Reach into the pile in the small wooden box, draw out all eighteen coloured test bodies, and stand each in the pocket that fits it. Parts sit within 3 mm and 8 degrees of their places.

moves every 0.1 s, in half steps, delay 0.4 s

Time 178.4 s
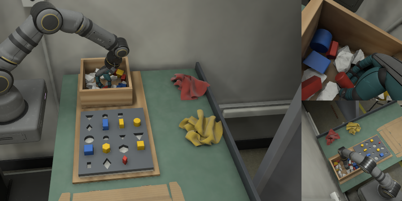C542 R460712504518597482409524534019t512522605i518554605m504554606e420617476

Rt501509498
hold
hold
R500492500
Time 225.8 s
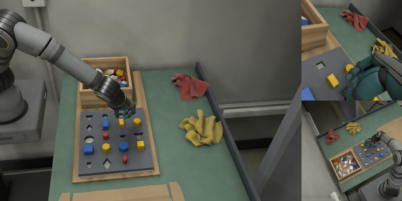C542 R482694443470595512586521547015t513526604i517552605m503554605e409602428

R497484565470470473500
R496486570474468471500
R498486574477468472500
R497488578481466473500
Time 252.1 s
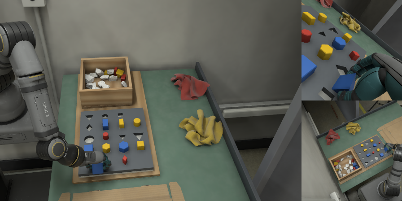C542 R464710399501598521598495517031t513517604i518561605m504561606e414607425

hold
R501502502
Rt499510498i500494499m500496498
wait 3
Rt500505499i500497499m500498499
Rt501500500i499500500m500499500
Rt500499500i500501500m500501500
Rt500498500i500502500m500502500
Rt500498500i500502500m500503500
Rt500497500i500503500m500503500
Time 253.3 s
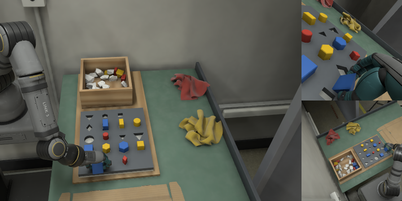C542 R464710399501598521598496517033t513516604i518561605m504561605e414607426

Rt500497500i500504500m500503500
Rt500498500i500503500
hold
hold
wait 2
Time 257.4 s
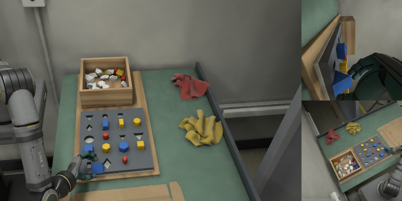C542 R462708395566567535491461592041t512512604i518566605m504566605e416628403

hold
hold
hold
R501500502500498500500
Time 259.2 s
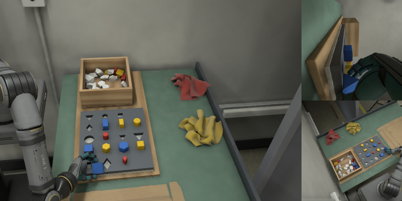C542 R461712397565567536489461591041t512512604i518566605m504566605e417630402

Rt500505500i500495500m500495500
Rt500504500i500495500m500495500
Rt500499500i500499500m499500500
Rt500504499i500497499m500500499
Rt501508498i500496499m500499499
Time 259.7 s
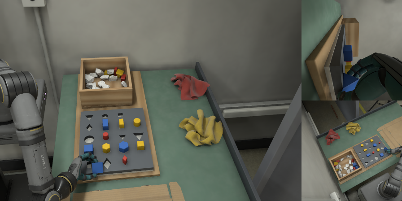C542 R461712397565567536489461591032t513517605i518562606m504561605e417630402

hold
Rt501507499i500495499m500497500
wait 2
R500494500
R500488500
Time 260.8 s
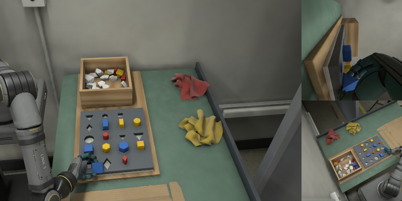C542 R461711397565567536489461591030t513518604i518560605m503560605e417630402

hold
hold
R502490499
R503480501
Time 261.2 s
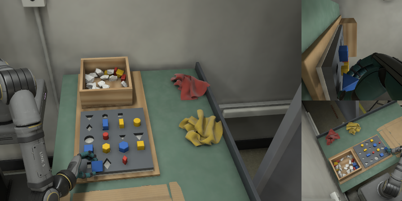C542 R461709397565567536489461591030t513518604i518560605m503560605e417628403

R507462506500504504500
R514450514502510510500
R524440523504518518500
R532438533508526522500
R536444540512530527500
R540454543514532531500
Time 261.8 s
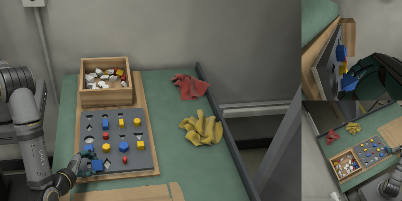C542 R462707397565567536489461591030t513518604i518560605m503560605e416627404

R540466543516532532500
R537474542516530532500
R536478540518530532500
R536482538518530532500
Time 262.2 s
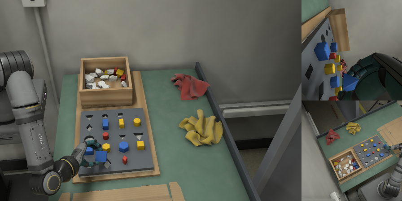C542 R465698401562573531504458591030t513518604i518560605m503560605e415617410

R535486536520530531500
R534488534520530531500
R534492534520530531500
R534496534520530531500
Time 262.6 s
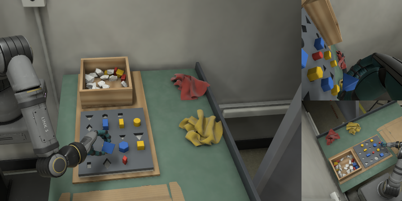C542 R471694407553580528527453584030t513518604i518560605m503560605e414611417

R534500534522530530500
R534502532522530530500
R531504531524530529500
R531504531524530529500
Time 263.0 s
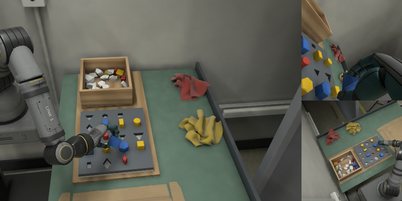C542 R476692413544585529547451573030t513518604i518560605m503560605e413608421

R528506530524530529500
R528506530523530528500
R526508529523530528500
R526510529523530528500
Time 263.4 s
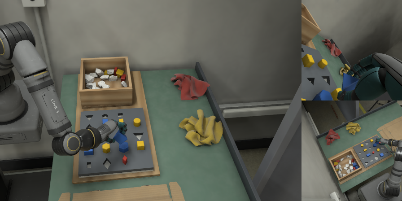C542 R481692418534588533566453558030t513518604i518560605m503560605e414607425

R526510529523530528500
R528510528525530527500
R528510528525530527500
R528508528525532527500
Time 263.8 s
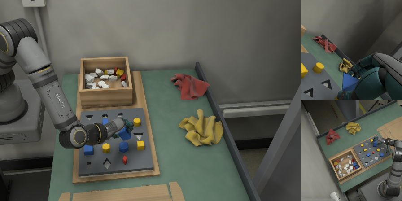C542 R485693423526588539581458541030t513518604i518560605m503560605e414606427

R528510528525532527500
R527510526524532525500
R525512527524532525500
R523512526524532525500
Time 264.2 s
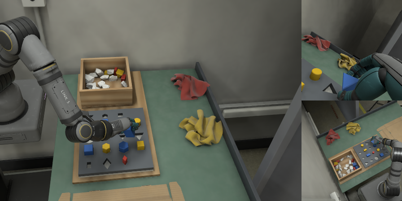C542 R488695428520586547592467522030t513518604i518560605m503560605e415606429

R521514526525532527500
R520516525524532525500
R519520523524530523500
R516524520520526518500
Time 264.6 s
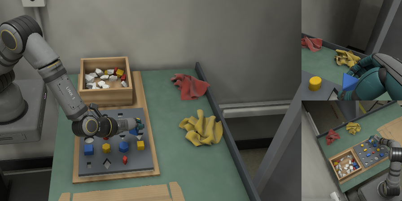C542 R492696432517582554597477504030t513518604i518560605m503560605e417606431

R510526515513518512500
R505526509
R501520504501506504500
hold
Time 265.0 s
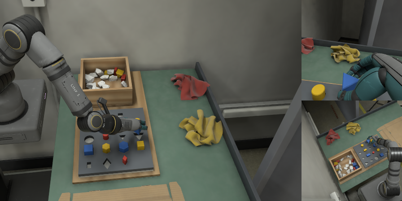C542 R496699436516576563598493483030t513518604i518560605m503560605e418607433

hold
hold
hold
R501504497
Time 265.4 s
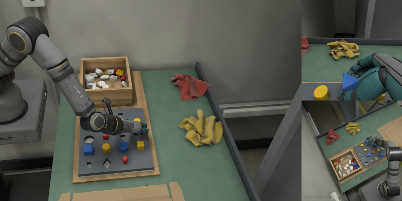C542 R497702438517573566597500476030t513518604i518560605m503560605e420609434

R501508497
R500512496
R500514496501500502500
R500512496501502502500
R503510497
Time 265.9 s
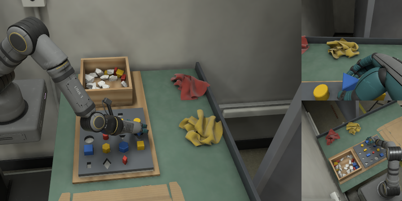C542 R497703438517573566597500475030t513518604i518560605m503560605e420609434

R501506497
hold
hold
hold
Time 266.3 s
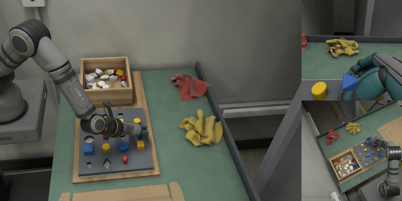C542 R497705438517573566597501475030t513518604i518560605m503560605e421610433

R500502500
R502504499498500501500
R500506500
R500506500
R498506501
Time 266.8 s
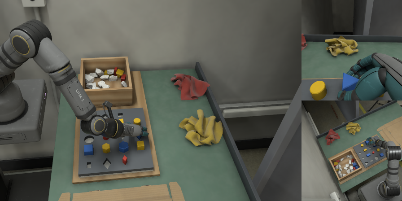C542 R497706438517573566597501474030t513518604i518560605m503560605e422610433

R498508501
hold
R500506500
R500504500
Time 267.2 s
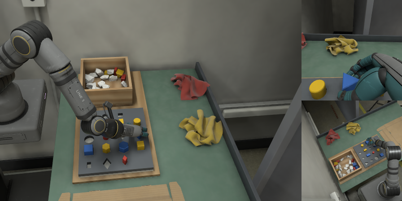C542 R497707438517574565597501474030t513518604i518560605m503560605e422611433

hold
hold
hold
R500500500
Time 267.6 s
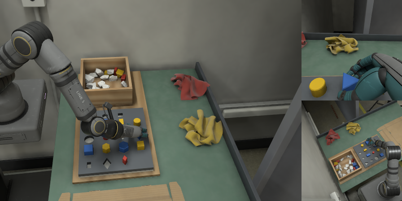C542 R497708438517574565597501474030t513518604i518560605m503560605e422611433

R500502500
R500504500
R500504500
R502506499
R502506499
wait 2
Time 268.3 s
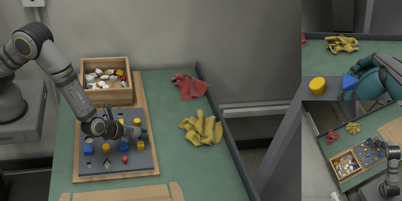C542 R497709438517574565597501474030t513518604i518560605m503560605e423612433

Rt499507499i500496500m500497499
hold
hold
Rt500503499i500498499m500499499
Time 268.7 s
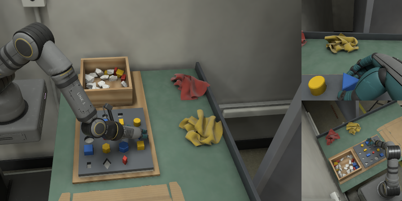C542 R497710438517574565597501474030t513518604i518560605m503560605e423612432

Rt501500500i500500499m500500501
Rt501499500i500501500m500501500
Rt501499500i500502500m500502500
Rt500498500i500503500m500503499
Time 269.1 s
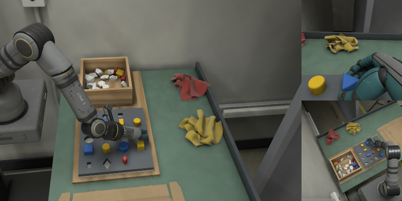C542 R497710438517574565597501474030t512518604i518560606m503560605e423612432

Rt500497500i500503500m500503500
Rt500497500i500503500m500504500
hold
hold
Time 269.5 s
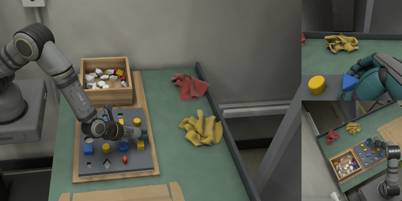C542 R497710438517574565597501474033t513516604i518562605m503561606e423612432

hold
hold
hold
R500490500
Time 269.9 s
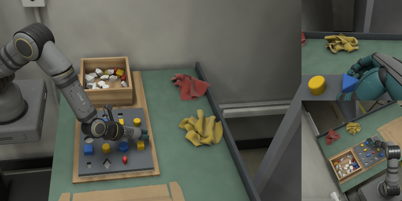C542 R497710438517574565597501474040t512513604i518565605m503565605e423612432

R498478501
R497460508500498500500
R494446517499494498500
R488436541497484493500
R482432565493474488500
R476436584492466484500
R473440593491462482500
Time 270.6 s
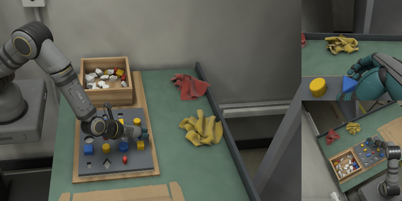C542 R497708438517574565597501474040t512513604i518565605m503566605e422611433

R475448597491458482500
R475454599489456483500
R477462598489456483500
R480468595489456483500
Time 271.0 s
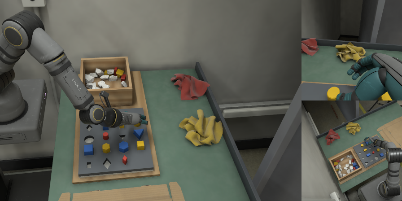C542 R495699444515575565598496482040t512513604i518565605m503566605e416605436

R480476593491456482500
R480482593492456484500
R481486591492456484500
R483488590491454482500
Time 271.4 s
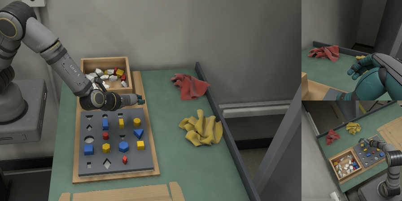C542 R491691459508577563599487504040t512513604i518565605m503566605e411601440

R483490590491454482500
R482494588491456482500
R482496577492462486500
R483498562496468489500
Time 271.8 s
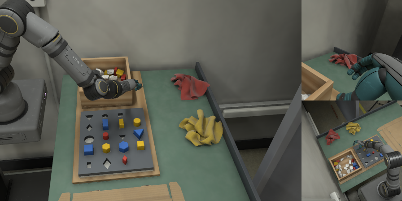C542 R487687475500581559593478531040t512513604i518565605m503566605e410600443

R488498541497480493500
hold
R497500508499496498500
hold
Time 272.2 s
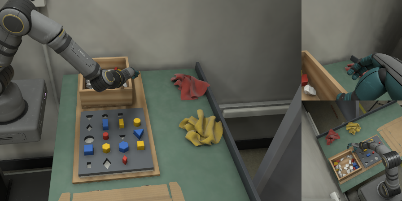C542 R484686488494584554580472552040t512513604i518565605m503566605e412601446

R500500500
hold
hold
hold
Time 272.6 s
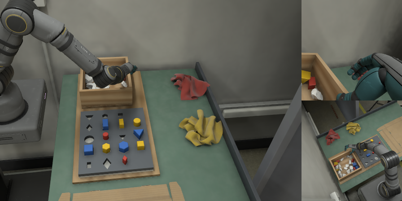C542 R482686494492585553574470560040t512513604i518565605m503566605e412601447

R501498497
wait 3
Ri500501500
Rt513506501i500509500m500504501
Rt534523495i501527496m500517502
Rt544541482i503540488m500537498
Rt533555467i504541481m500552485
Rt503557461i503530480
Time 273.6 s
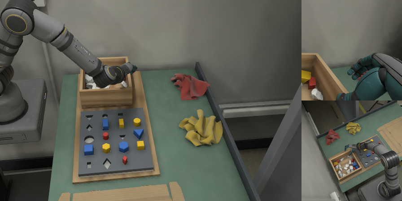C542 R482686493492585553574470560040t512513604i518566605m503566605e412601447

Rt489540471i502516486
Rt488520485i500504495m501509493
Rt494503499i497492507m500499500
Rt497488508i492466522m500464514
